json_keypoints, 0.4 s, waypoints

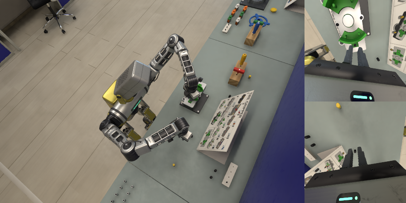R 463 -30 177, 0 0 -100, -100 9 0, 16. L 376 240 155, 0 0 -100, 90 -44 0, 16. Base. Camera 636 -338 1316, -36 32 -88, 82 55 -13
{"right": {"points": [462.3, -30.6, 297.1, 480.3, -31.8, 177.2, 444.8, -28.7, 177.1]}, "left": {"points": [376.2, 239.9, 275.1, 391.8, 232.2, 155.1, 359.8, 247.7, 155.2]}, "base": [0.0, 0.0, 0.000]}

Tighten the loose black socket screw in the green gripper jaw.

{"right": {"points": [462.5, -30.6, 296.8, 480.4, -31.8, 176.8, 444.9, -28.7, 176.8]}, "left": {"points": [375.8, 239.4, 252.5, 392.4, 233.4, 132.5, 358.8, 245.4, 132.5]}}
